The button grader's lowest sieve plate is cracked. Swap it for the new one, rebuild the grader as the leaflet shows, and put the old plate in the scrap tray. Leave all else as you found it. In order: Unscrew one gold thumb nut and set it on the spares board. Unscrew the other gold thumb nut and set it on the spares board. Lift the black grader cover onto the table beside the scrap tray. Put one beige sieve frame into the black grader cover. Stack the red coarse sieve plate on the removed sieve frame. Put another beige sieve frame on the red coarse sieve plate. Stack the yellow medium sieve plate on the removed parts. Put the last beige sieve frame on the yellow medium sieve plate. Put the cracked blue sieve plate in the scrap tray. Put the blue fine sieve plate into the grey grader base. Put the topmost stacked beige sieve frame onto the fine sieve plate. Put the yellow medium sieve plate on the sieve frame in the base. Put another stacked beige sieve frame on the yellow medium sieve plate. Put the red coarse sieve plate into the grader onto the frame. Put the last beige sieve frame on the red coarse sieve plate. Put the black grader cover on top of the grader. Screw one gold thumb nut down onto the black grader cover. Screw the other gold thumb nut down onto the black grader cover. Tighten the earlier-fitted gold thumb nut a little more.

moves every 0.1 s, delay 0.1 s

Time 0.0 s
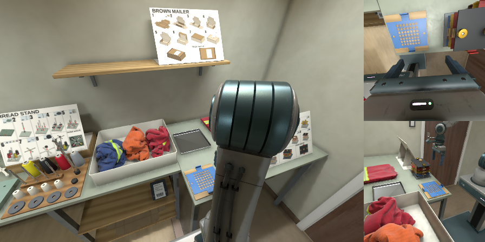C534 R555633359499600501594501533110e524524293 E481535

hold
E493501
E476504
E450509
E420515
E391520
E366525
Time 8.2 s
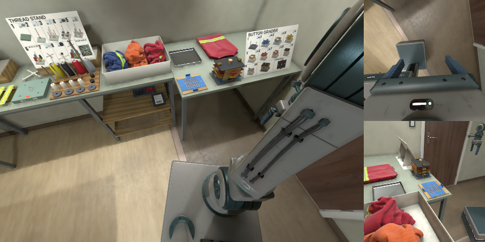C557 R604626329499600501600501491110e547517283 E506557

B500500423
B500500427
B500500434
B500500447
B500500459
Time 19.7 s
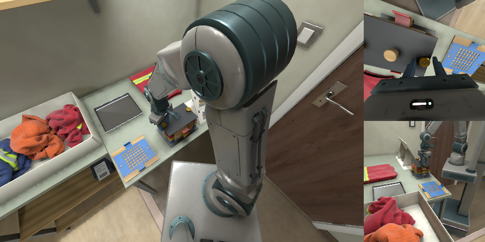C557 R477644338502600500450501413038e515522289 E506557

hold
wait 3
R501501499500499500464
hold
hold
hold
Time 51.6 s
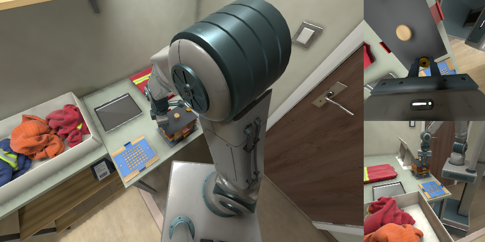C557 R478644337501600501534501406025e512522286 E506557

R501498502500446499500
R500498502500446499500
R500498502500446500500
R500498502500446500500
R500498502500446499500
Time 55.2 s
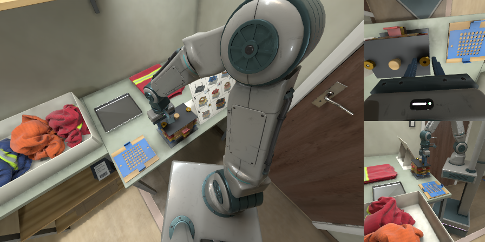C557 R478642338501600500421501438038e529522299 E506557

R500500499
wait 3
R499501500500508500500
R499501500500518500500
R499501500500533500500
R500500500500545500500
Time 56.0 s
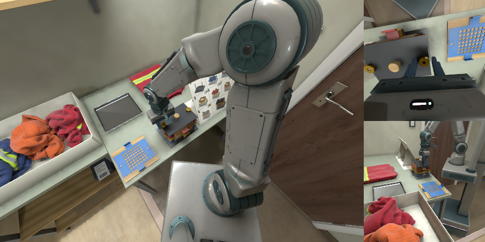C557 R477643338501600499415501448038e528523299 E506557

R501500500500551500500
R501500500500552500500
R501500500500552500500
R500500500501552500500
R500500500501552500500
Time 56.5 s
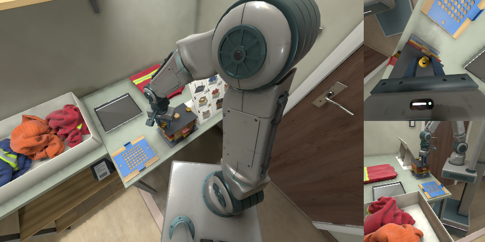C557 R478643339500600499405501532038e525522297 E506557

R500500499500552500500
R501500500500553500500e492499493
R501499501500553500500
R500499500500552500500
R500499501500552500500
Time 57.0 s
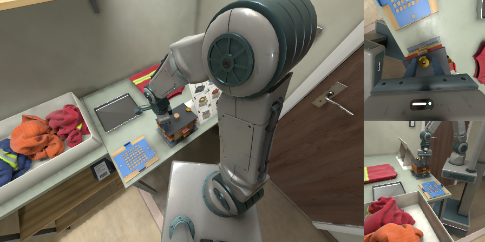C557 R478643339499600500470500595038e522522293 E506557

R500500501500552500500
R500500500500552500500
R500500500500552500500
R500500500500552500500
R500500500500552500500
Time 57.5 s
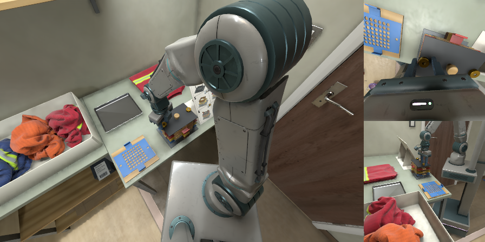C557 R479643339499600500559500581038e519522291 E506557

R500500500500552500500
R500500500501552500500
R500500500501553500500
R500500500500553501500
R500500500500552501500e492501493
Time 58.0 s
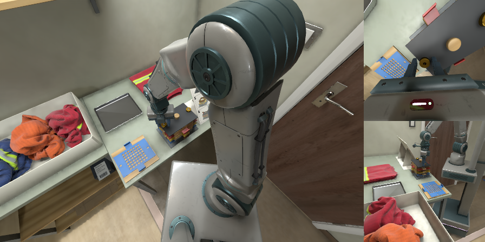C557 R479643338500600502600500500038e516522289 E506557

R500500500500552500500
R500500499500552500500
R500500499500552500500
R501500499500552500500
R500500499500552500500
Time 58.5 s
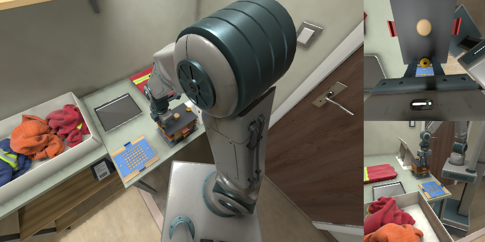C557 R478643337501600501559500419038e513522286 E506557

R500500500501552500500
R500500500501552500500
R500500499500552500500
R500499500500552500500
R500499501500550500500
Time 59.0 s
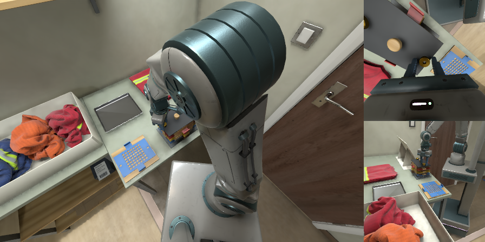C557 R478643337502600500470501405038e509523283 E506557

R499500500501540500500
R500502500500527500500
R500502500500513500500
R500501501500505500500
R500500500
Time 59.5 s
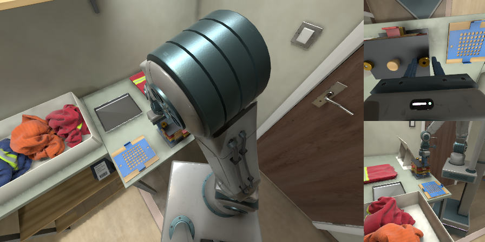C557 R477643338502600499421501439038e506524281 E506557

hold
R500500500500499500462
hold
hold
hold
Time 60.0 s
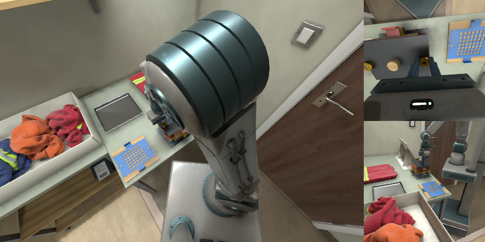C557 R477643338502600499421501439025e506524281 E506557

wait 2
R500499499500492500500
R501499499500481500500
R501499499500466500500
R501499499500453500500
R501499499500446500500
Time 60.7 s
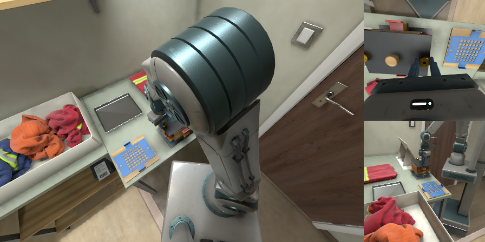C557 R477643338502600500439501421025e508523282 E506557

R501499500500445500500
R501499500500445500500
R501500500499445500500
R501500501500445500500
R501500502500446499500
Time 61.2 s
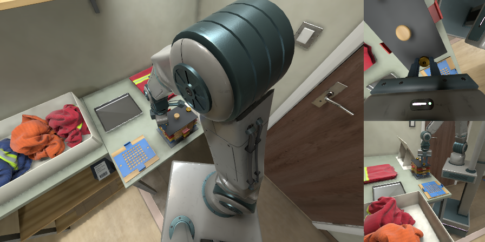C557 R478643337501600501531501405025e512522285 E506557

R501500502500446499500
R501500502500445500500e503500504
R500500502500445500500
R500499502500445500500
R500499503500445500500
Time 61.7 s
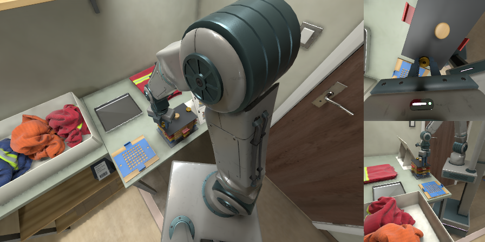C557 R479643337500600501596500473025e515522288 E506557

R500499503500448501500
R500499503501459501500
R499499502501469500500
R499499502501464500500
R499499503500454500500
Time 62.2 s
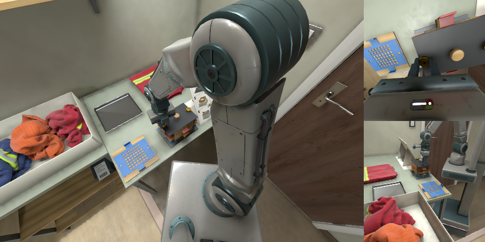C557 R479643338499600500586500551025e518522290 E506557

R498499502500447501500
R498499502501445501500
R498500502501445501500
R498500501500445500500
R498500501500445500500
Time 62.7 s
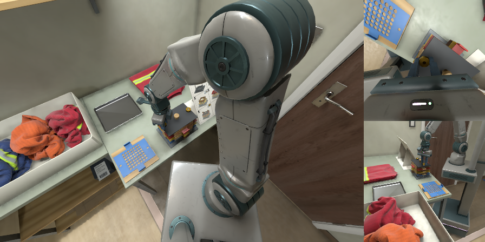C557 R479643339499600500512500599025e521522293 E506557

R498499501500445500500
R498499500500445501500
R498500500500445501500e504500503
R498501500500446500500
R498500500500445500500
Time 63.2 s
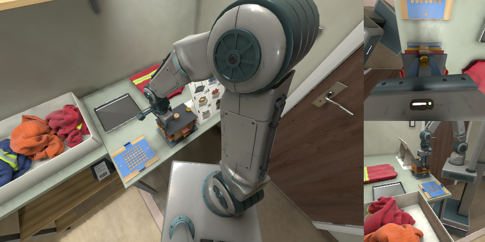C557 R478643339500600499424501565025e524522295 E506557

R499500500499445500500
R499499500499445501500
R499499499500445500500
R500499499500448500500
R500499499500459500500
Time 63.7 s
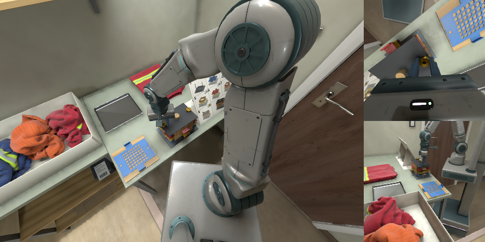C557 R477643338501600499404501472025e527523298 E506557

R500499500499473500500
R500499500500486500500
hold
hold
hold
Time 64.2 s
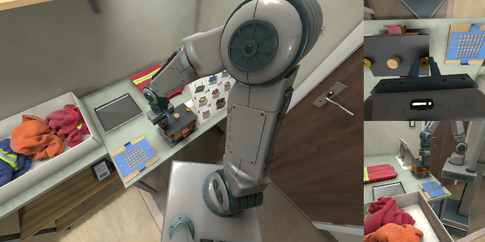C557 R477643338502600500425501434025e529523300 E506557

R501498500500502500500
R501496500500503500500
R501494500500504500500
R502494501500503500500
R501496501500502500500
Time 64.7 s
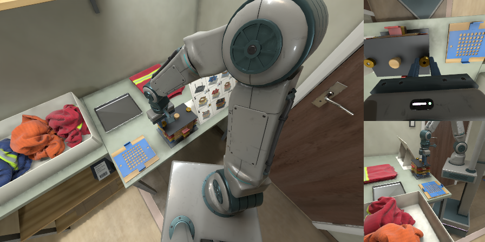C557 R477641338502600500422501437025e529522299 E506557

R500499500
hold
hold
R500498499500503500500
R500497499500507500500
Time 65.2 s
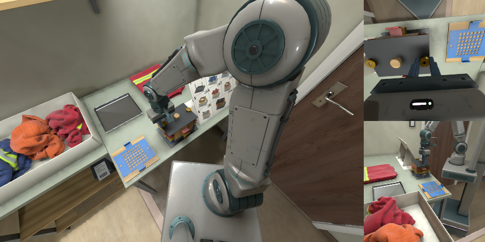C557 R478640338502600500421501438025e529522298 E506557

R500496500500511500500
R500496501500514500500
R499495501500516500500
R499495500500518500500
R500495500500520500500
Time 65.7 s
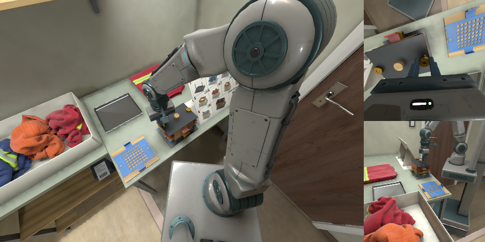C557 R477638338502600500409501458025e529521296 E506557

R500495500500520500500
R499495499500520500500
R498497498500520500500
R497499498500520500500
R496500498500520500500
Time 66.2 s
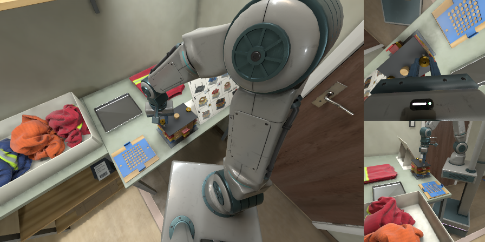C557 R477636338501600499400501493025e529521294 E506557

R496501498500520500500
R496501499500520500500
R495501499500520500500
R495501498500520500500
R494501498501520500500
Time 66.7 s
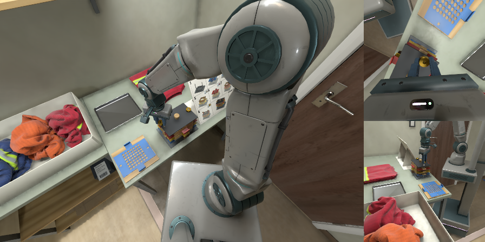C557 R475637338501600499404501529025e527521294 E506557

R494501498501520500500
R495500499500520501500
R496500499500520501500
R496501499500520500500
R495502498500520500500
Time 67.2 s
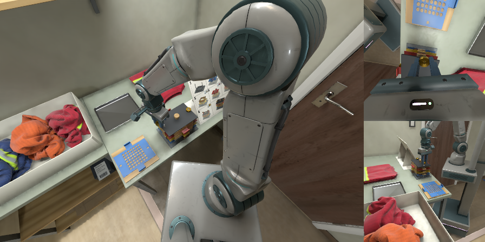C557 R472637337500600499421500562025e525521294 E506557

R495501499500519500500
R495501499500520500500
R495501498500520500500
R495502498500520500500
R496501498500520500500e493501497
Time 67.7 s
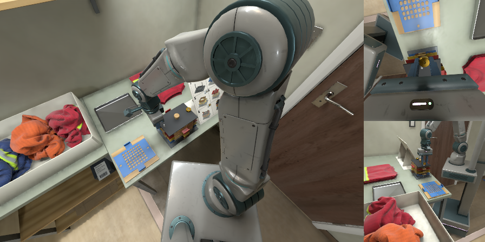C557 R470638336500600499448500585025e522522294 E506557

R495501498500520500500
R495501498500520500500
R496501498500520500500
R496501498500520500500
R496501498500520500500
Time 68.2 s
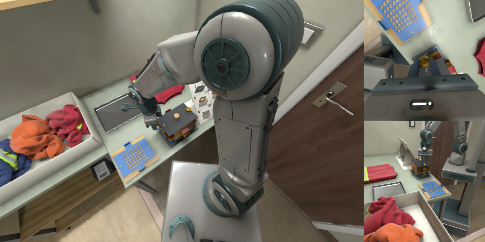C557 R468639335499600500482500598025e519522293 E506557

R496502498500519500500
R496502499500520500500
R495501498500520501500
R495501498500520500500
R495501498500520500500
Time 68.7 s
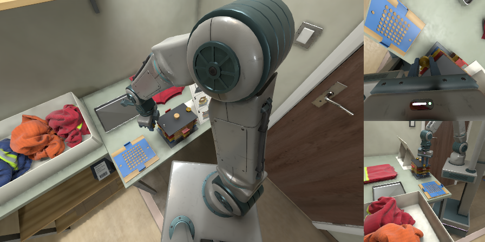C557 R466640334499600500518500598025e517523292 E506557

R495501498500520500500
R495501499500520500500
R495501499500520500500
R495501498500520500500
R495500497500520500500
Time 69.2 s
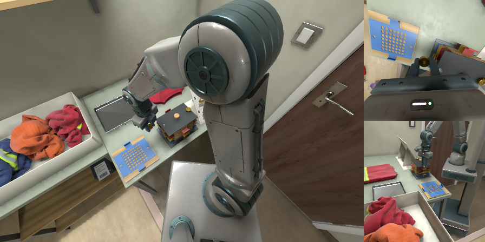C557 R463641333499600500552500585025e514523292 E506557

R495500498500519501500
R496501499500519500500
R497503499500520500500
R497505498500520500500
R498507499500520500500
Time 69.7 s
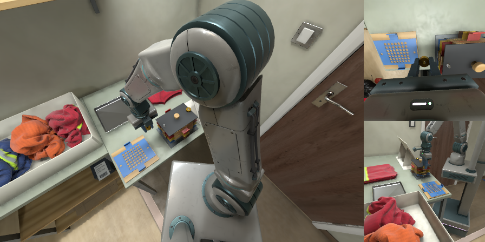C557 R461641332499600500576500565025e512524291 E506557

R499507500500520500500
R500508501501520500500
R500508500501520500500
R500508500500520500500
R501507500500520501500
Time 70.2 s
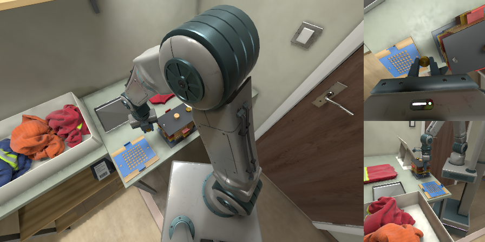C557 R460646332500600502595500530025e508525291 E506557

R501507500500520500500
R501507500500520500500
R500508500500520500500
R501509500500520500500
R501509499500520500500
